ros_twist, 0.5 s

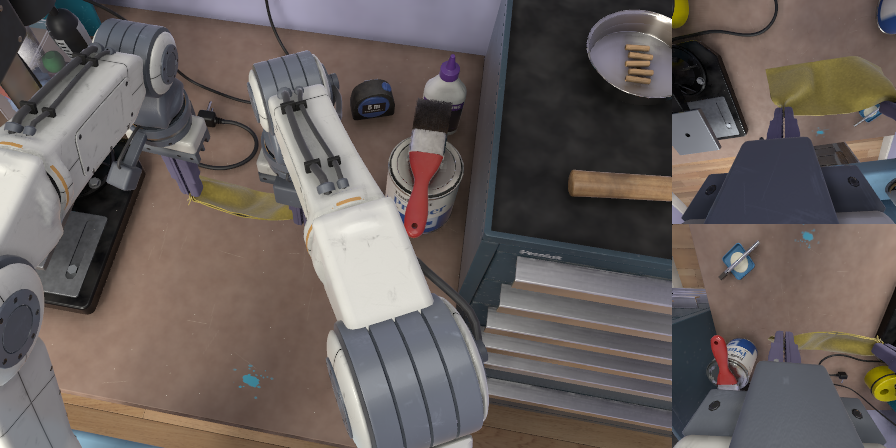R 654 20 195, -1 0 -100, 7 100 0, 2. L 670 172 196, 1 0 -100, -8 -100 0, 2. Camera 294 -100 924, 44 10 -89, 19 -98 -1

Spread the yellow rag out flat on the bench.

right_twist: {linear: {x: 0.040, y: 0.011, z: 0.054}, angular: {x: 0.00, y: 0.00, z: 0.07}}
right_gripper: {position: 0.003}
left_twist: {linear: {x: 0.027, y: 0.013, z: 0.052}, angular: {x: 0.02, y: 0.00, z: 0.08}}
left_gripper: {position: 0.003}
